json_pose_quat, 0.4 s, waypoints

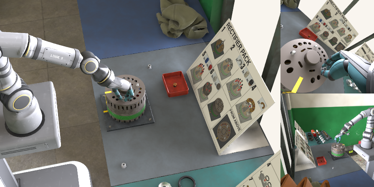R 431 -49 131, 0 0 -100, 96 -27 -1, 6, tips 12 30 104, 20 48 105, 5 49 105. Base. Camera 315 -1001 1279, 12 64 -76, 98 -21 -2
{"arm": {"position": [0.431, -0.049, 0.131], "rotation": [0.002, -0.796, -0.606, 0.001], "gripper": 0.006, "thumb": [0.012, 0.030, 0.104], "index": [0.020, 0.048, 0.105], "middle": [0.005, 0.049, 0.105]}, "base": [0.000, 0.000, 0.000]}

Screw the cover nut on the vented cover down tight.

{"arm": {"position": [0.431, -0.048, 0.132], "rotation": [0.002, -0.925, -0.380, 0.001], "gripper": 0.000, "thumb": [0.014, 0.047, 0.097], "index": [0.018, 0.041, 0.102], "middle": [0.004, 0.040, 0.101]}}
